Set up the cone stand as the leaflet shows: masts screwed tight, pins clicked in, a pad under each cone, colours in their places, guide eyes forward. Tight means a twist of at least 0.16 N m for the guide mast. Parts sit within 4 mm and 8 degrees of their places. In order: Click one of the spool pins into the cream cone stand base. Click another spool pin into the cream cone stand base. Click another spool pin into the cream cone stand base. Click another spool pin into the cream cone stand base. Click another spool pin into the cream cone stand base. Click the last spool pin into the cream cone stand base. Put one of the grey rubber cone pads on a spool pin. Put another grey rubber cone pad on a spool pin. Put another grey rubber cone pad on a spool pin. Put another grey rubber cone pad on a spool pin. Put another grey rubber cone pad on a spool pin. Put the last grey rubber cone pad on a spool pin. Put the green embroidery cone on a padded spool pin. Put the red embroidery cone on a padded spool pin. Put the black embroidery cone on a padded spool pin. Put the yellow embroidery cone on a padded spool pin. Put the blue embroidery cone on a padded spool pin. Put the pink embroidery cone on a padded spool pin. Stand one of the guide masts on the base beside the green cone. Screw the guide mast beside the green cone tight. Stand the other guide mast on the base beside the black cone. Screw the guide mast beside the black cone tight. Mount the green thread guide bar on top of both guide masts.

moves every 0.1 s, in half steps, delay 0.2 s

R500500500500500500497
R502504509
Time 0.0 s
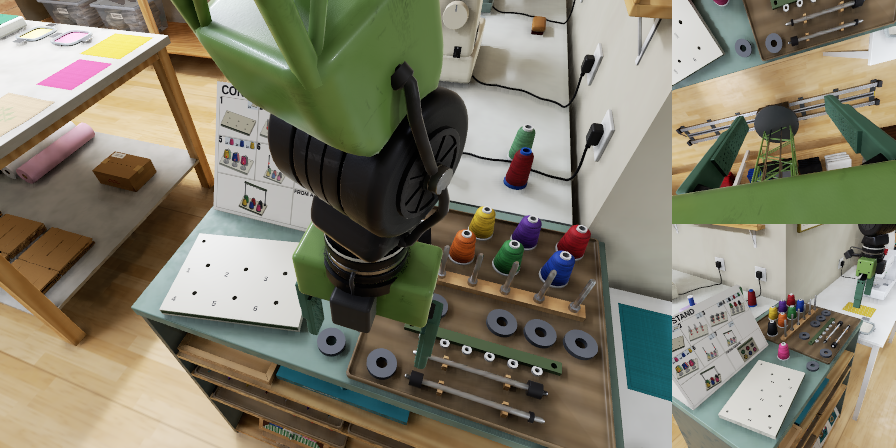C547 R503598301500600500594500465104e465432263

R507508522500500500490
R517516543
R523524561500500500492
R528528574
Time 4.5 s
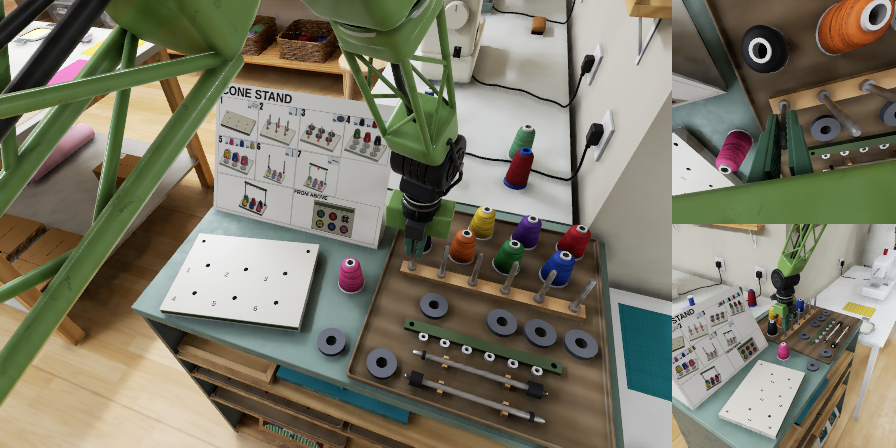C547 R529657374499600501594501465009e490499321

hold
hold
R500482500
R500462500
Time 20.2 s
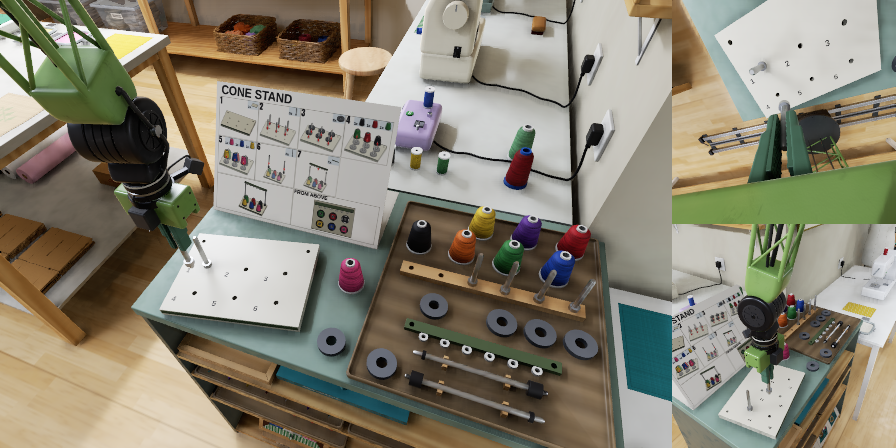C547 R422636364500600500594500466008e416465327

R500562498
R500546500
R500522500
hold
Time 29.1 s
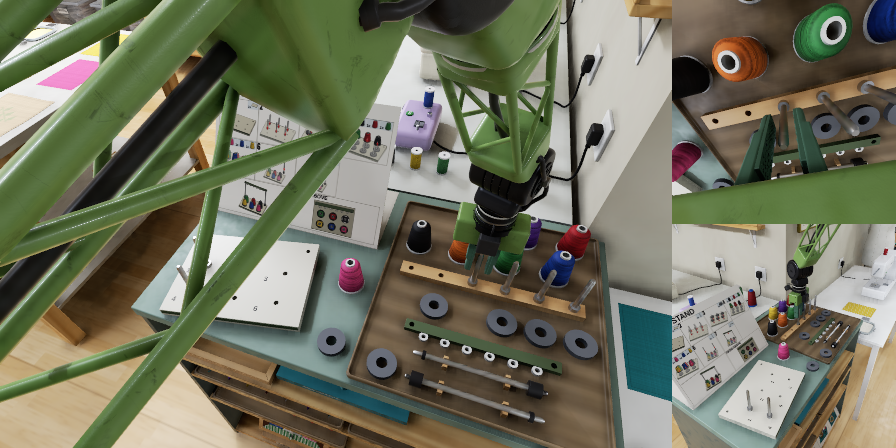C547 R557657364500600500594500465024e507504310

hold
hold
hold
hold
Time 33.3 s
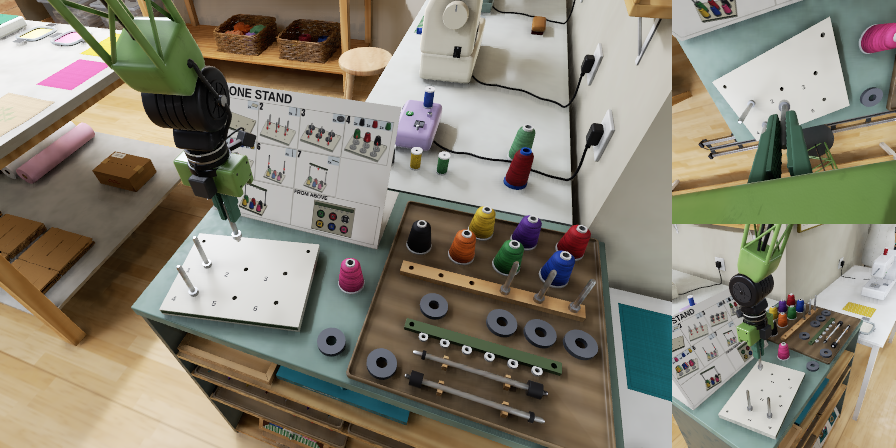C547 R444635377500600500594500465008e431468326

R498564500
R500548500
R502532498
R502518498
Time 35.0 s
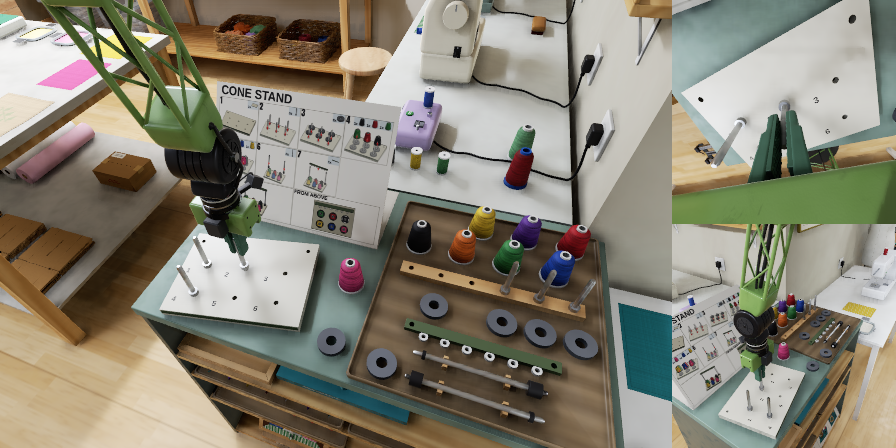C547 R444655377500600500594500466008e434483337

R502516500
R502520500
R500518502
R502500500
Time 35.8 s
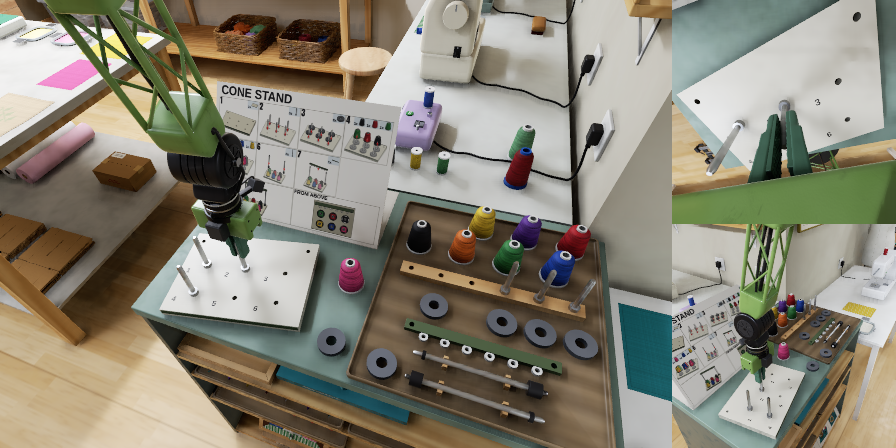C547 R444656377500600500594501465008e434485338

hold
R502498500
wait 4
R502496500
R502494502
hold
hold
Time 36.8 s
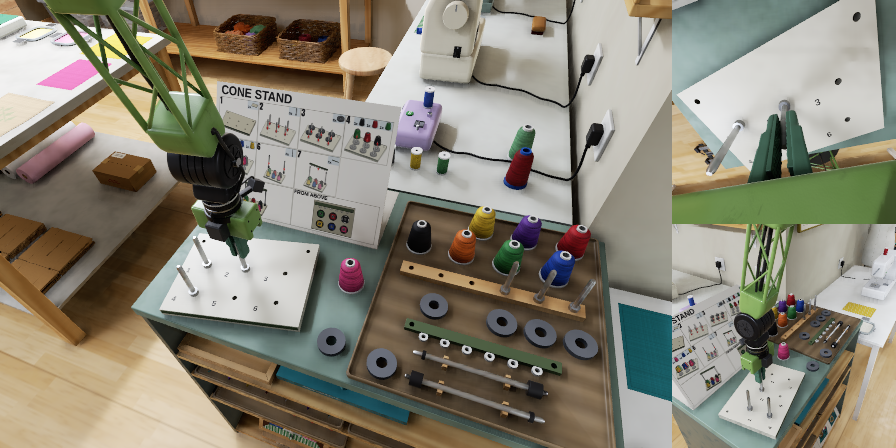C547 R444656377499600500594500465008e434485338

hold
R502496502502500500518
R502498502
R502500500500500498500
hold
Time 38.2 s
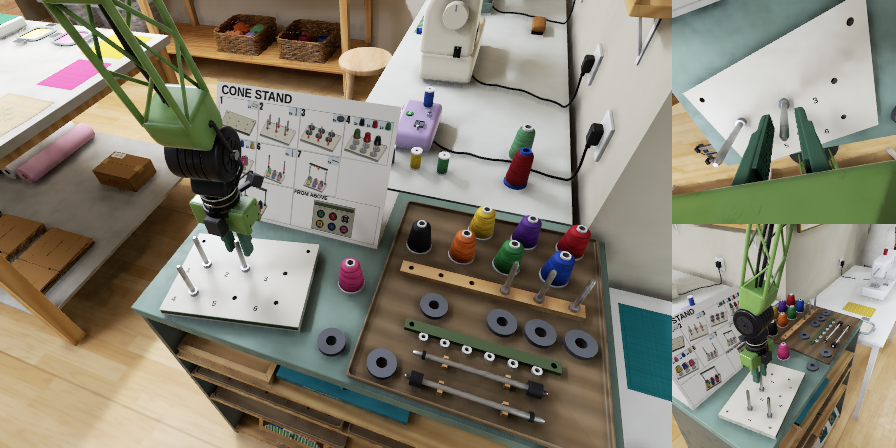C547 R444651377500600500594500465031e433480335

R515434495
R537448492
R559466491
R580484490
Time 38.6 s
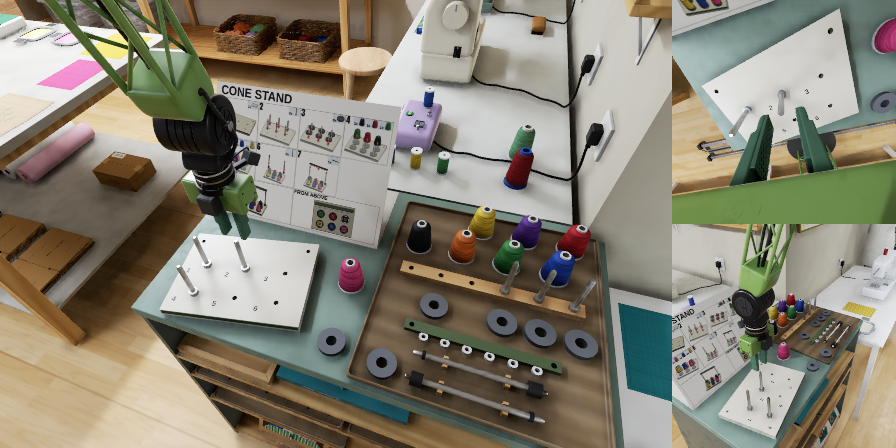C547 R447638376500600501594500465031e434470328

R589496488
R593504486
R593504486
R595502487
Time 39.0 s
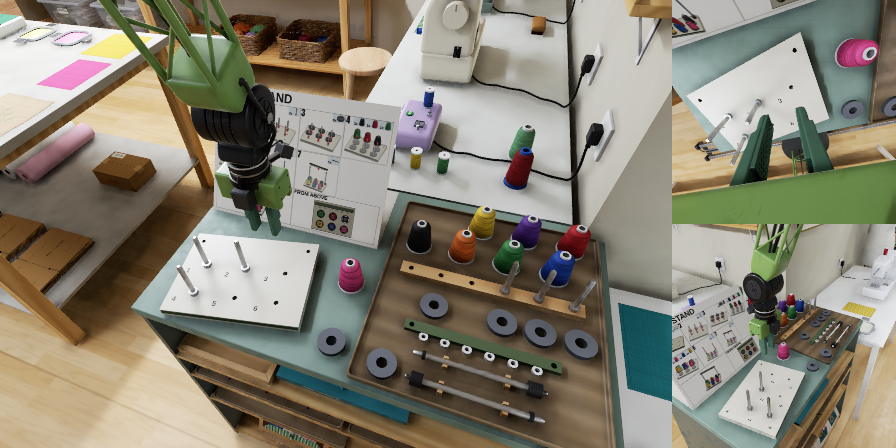C547 R468636373500600500594500465031e447470323

R597502487
R595502487
R591500486
R591496486
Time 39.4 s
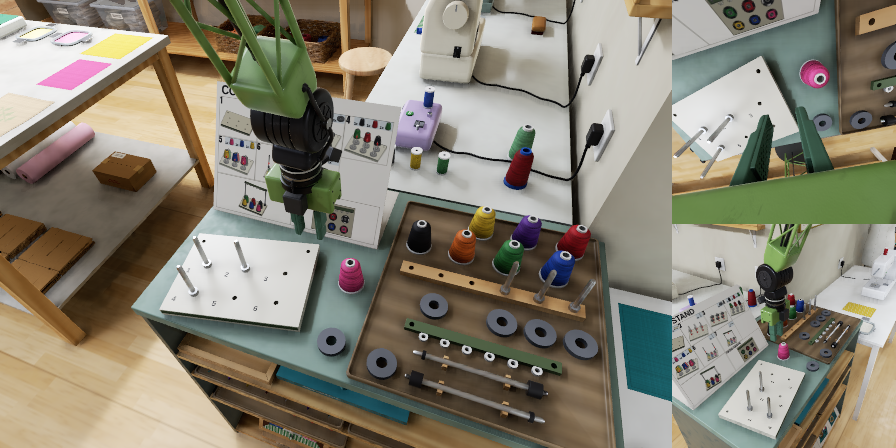C547 R486637371500600500594500465031e460473320

R594496485
R596496485
R593500486
R593500488
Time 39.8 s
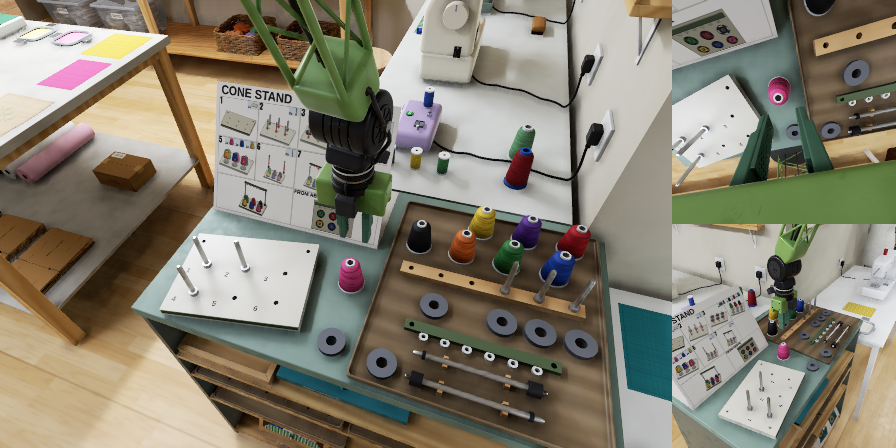C547 R506636368500600500594500465031e473475315

R593498488
R591498486
R591500486
R593500486
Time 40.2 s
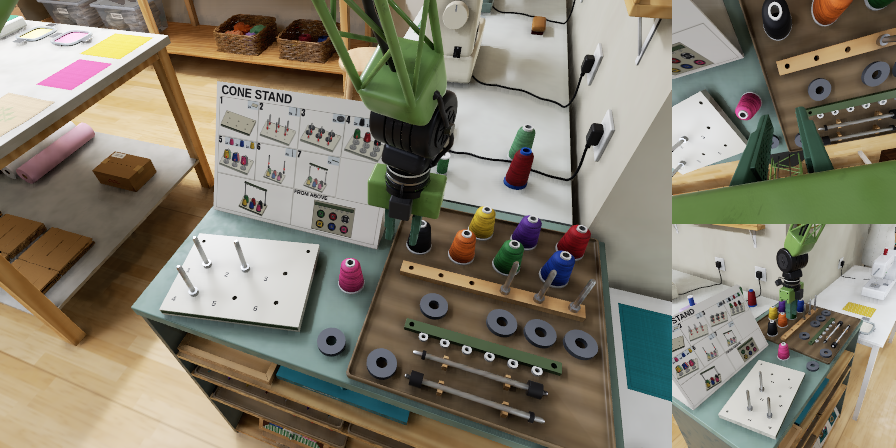C547 R526636365500600500594500465031e484479310

R595500487
R593502486
R591504486
R594502485
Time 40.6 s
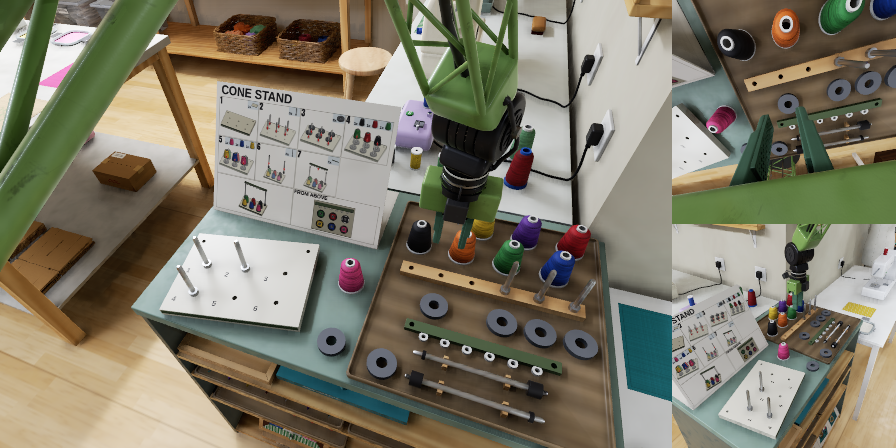C547 R548636362500600500594500465031e496484305

R579500485
R543500491
R510498500
hold
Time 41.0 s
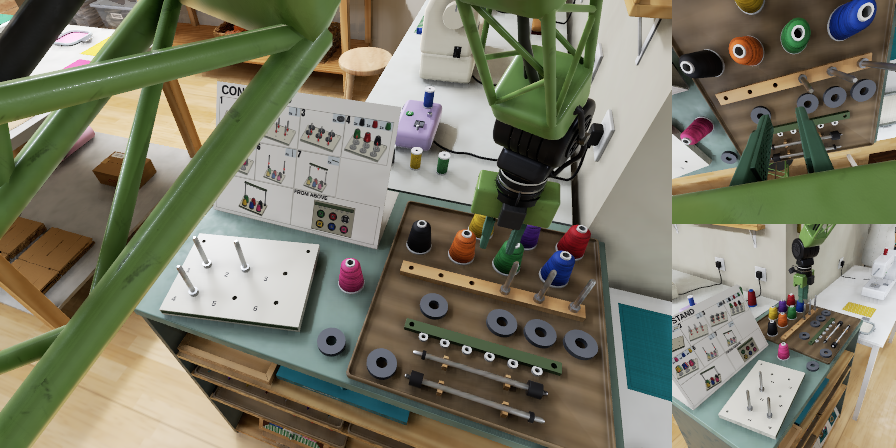C547 R561636359499600500594501465031e504490302

hold
hold
hold
R500500500500500500470
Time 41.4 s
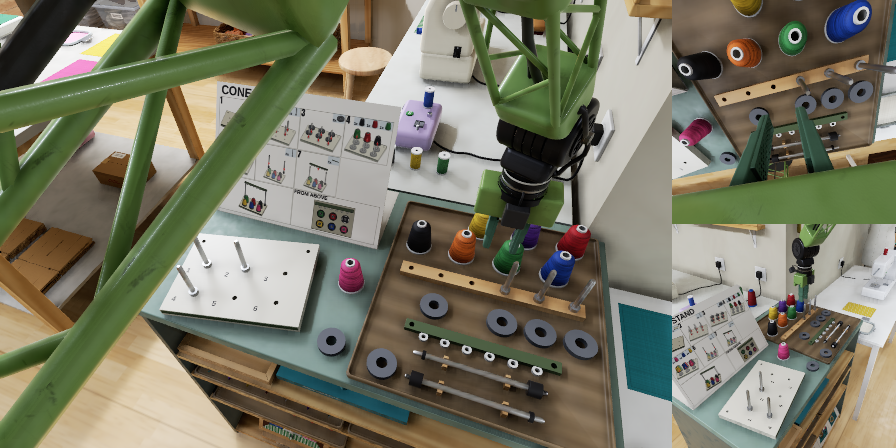C547 R561636360500600500594500465031e504489302

hold
hold
hold
hold
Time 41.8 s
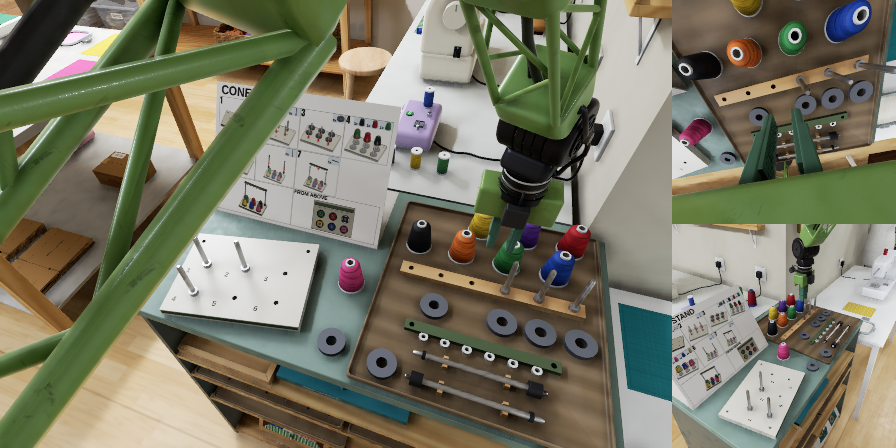C547 R561636360500600500594500465006e504489302

hold
hold
hold
R497500503
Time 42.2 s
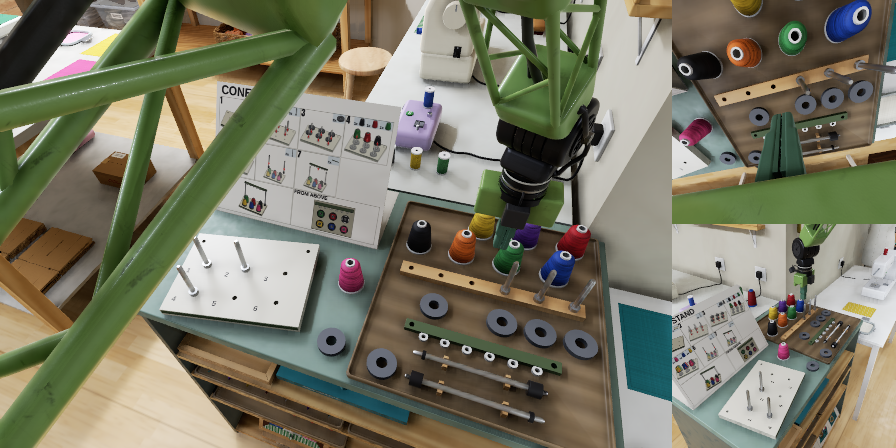C547 R561636360500600500594500465000e504489302

R490500508 B500500497
R482500516500498500500 B500500493
R474500523500496500500 B500500489
R466500531500494500500 B500500487
R459500538500492500500 B500500484
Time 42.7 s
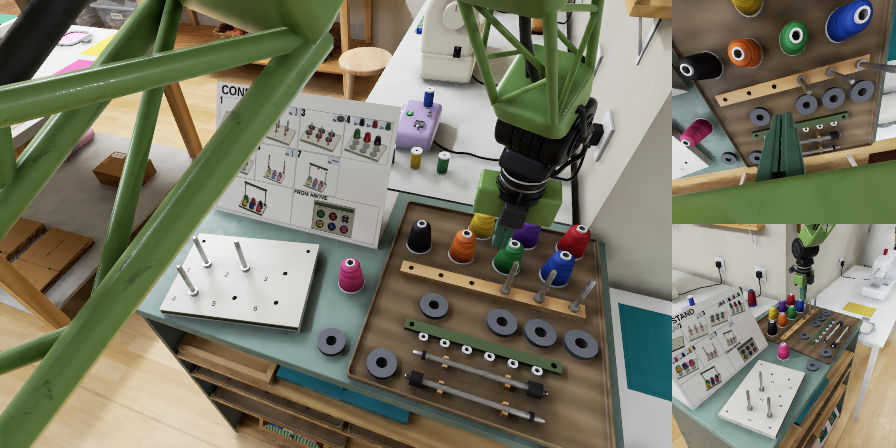C547 R561636360500600500594500465000e504489302

R453500543500492500500 B500500482
R450500546500492500500 B500500480
R446500549500492500500 B500500478
R443500551500492500500 B500500477
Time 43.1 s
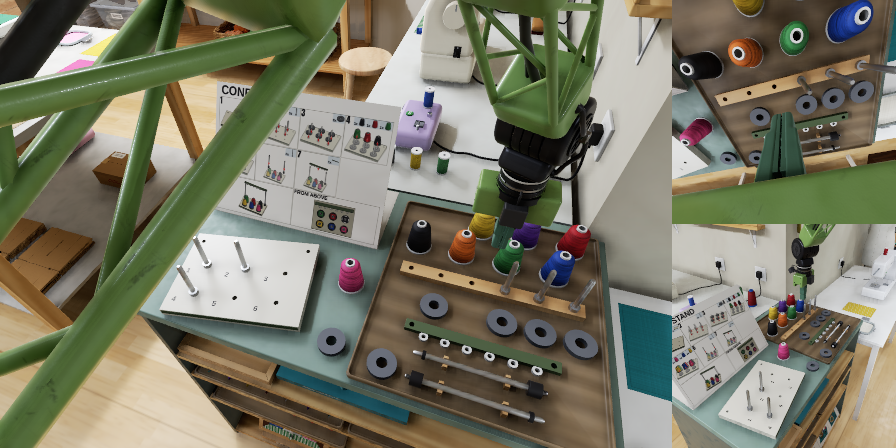C547 R561636360500600500594500466000e504489302

R443500551500492500500 B500500477
R446500549500490500500 B500500478
R448500548500490500500 B500500479
R451500544502492500500 B500500481
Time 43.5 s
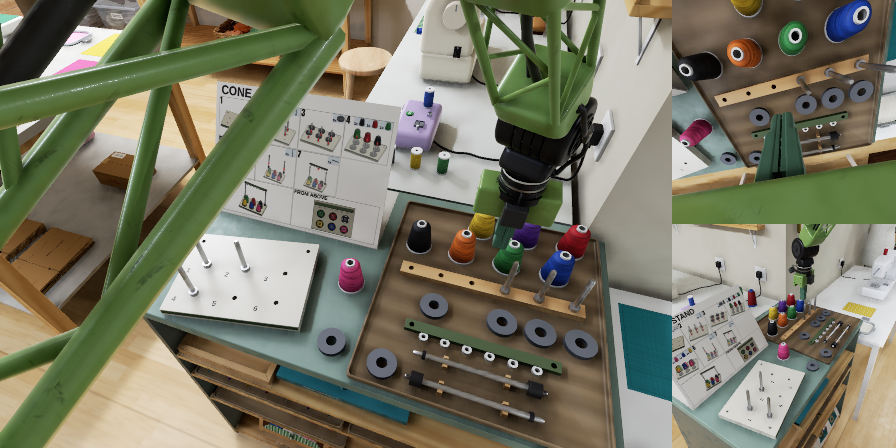C547 R561636360500600500594500465000e505489302

R456500539502494502500 B500500483
R464500533500494502500 B500500485
R471500526 B500500488
R479500520500498500500 B500500492
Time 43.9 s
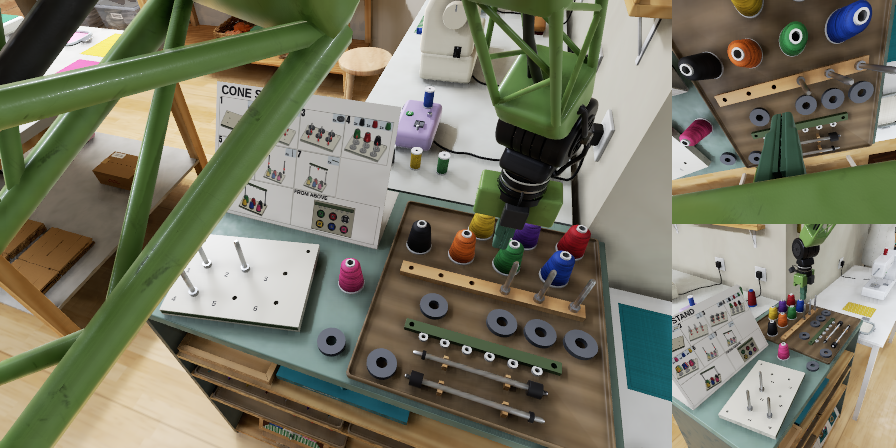C547 R561636360500600501594501465000e505489302

R487500511500498500500 B500500495
hold
R500500500
hold
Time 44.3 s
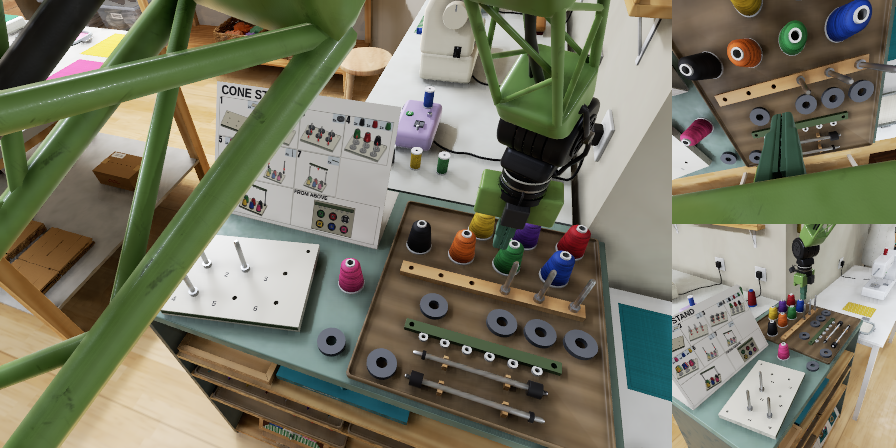C547 R561636359500600500594500465000e505489302

hold
hold
R510500500500500500514
R521502499500500500523
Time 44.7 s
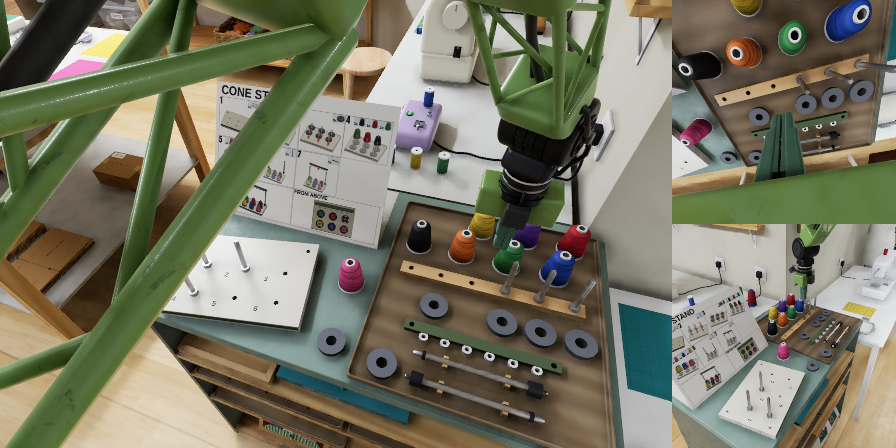C547 R561636359499600500594501465000e505489302

R533506497
R538512494500500500514
R536528496
R527546498
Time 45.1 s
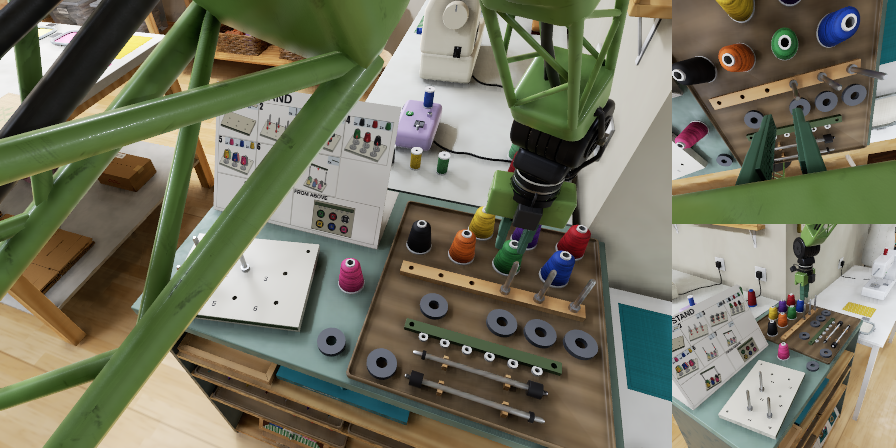C547 R568637359499600500594501465029e509492301

R515560499
R506564499500500500496
R502558500
R500550500
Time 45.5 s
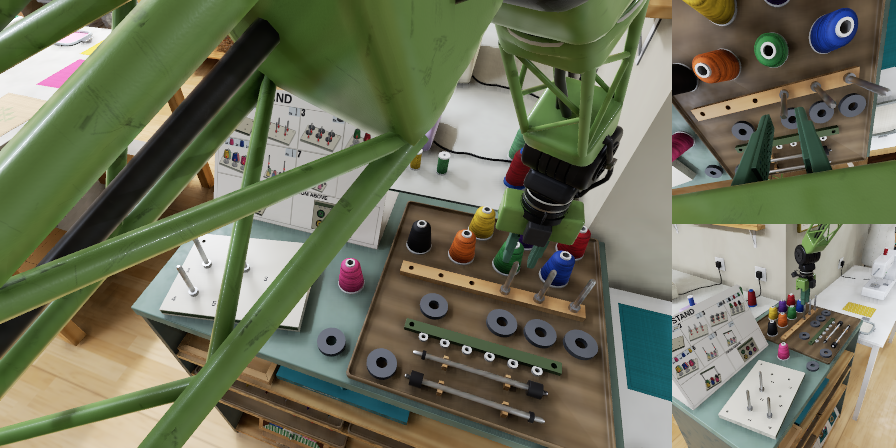C547 R571648359499600500594501465029e514502303

R500536500
R500524500
R500514500
hold
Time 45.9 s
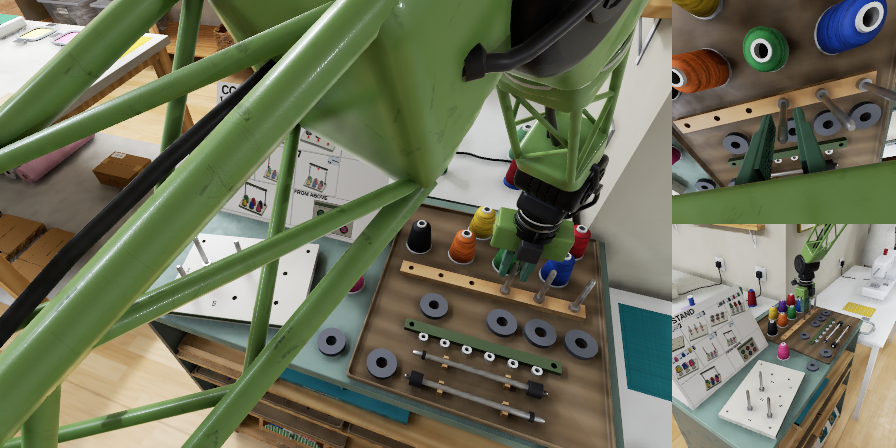C547 R571657359499600500594501465025e516508305

hold
hold
R500500500500500500475
hold
hold
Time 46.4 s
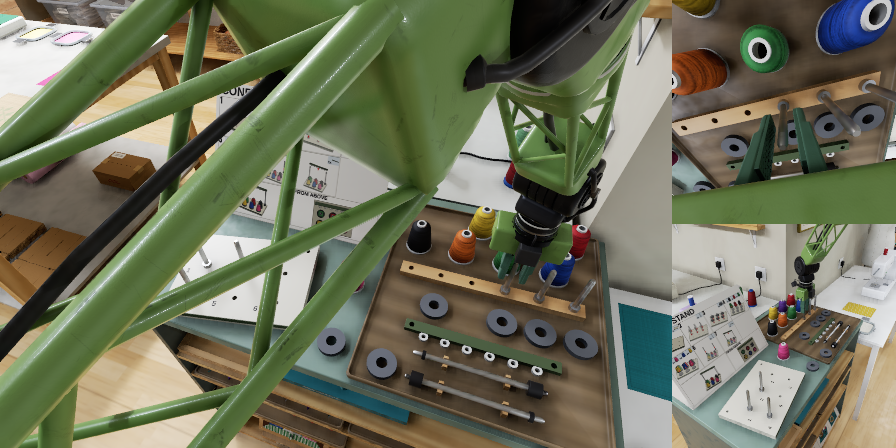C547 R571657359499600500594501465024e516508305

hold
hold
hold
hold
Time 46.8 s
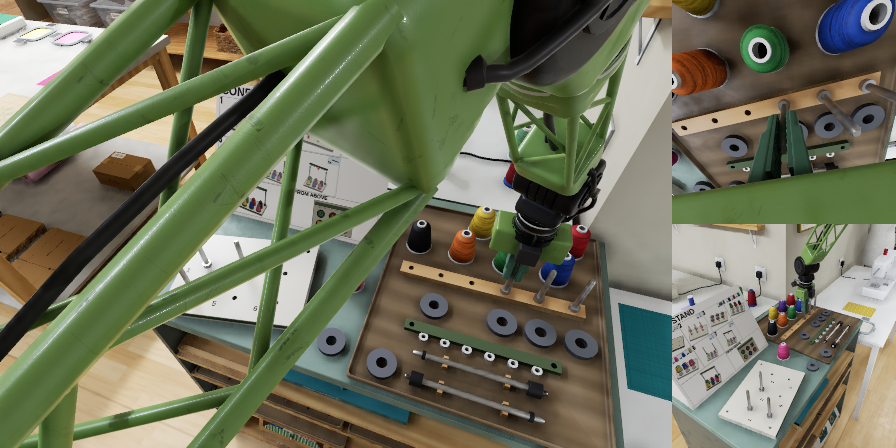C547 R571657359499600500594501465008e516508305

hold
R500486500
R500472498
R498456498
R498446500
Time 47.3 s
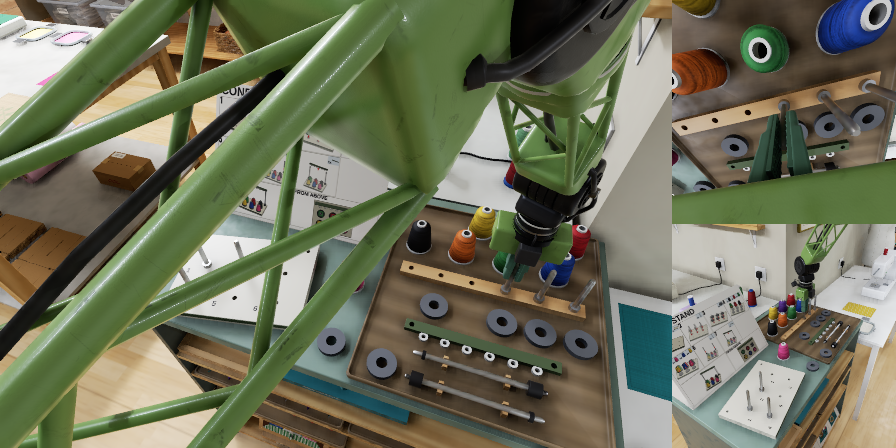C547 R571654359499600500594501465008e515506304

R500430500
R502418500
R498416500
R489422502
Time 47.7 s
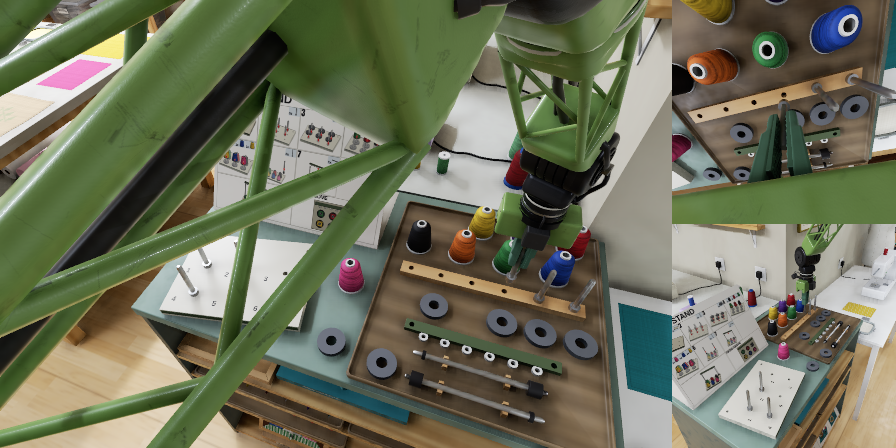C547 R571643358499600500594501465008e512496301

R469436501
R449456501
R426476502
R411490502
